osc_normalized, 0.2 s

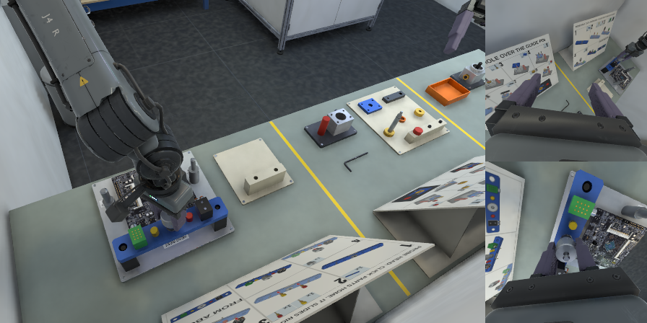R 310 -484 978, 0 0 -100, -94 -34 0, 37. L 495 107 1239, 32 -68 -66, -84 -53 15, 94. Base. Camera 618 -595 1563, -45 43 -79, 62 78 7

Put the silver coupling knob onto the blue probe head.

[-0.003, 0.006, 0.000, 0.001, 0.001, -0.277, 0.34, 0.000, 0.000, 0.000, 0.000, 0.000, 0.000, -1.00, 0.000, 0.000, 0.000]
